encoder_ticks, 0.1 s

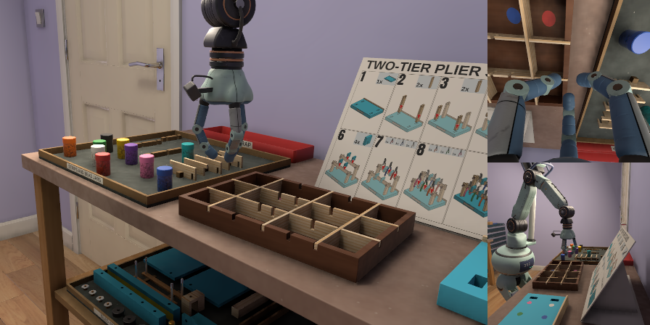R joints 3 18 109 0 43 -89, 435 -26 92, 0 -1 -100, 8 100 -1, 25, tips 0 -20 147, 18 10 147, -18 11 147. Torso joints 230. Base. Camera 84 -712 280, 48 84 -26, 87 -49 4
2084,2248,3292,2051,2541,1037,25,0,-20,147,18,10,147,-18,11,147,230,0,0,2048

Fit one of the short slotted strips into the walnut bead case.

2060,2244,3295,2052,2545,1151,25,0,-20,147,17,10,147,-18,11,147,230,0,0,2048
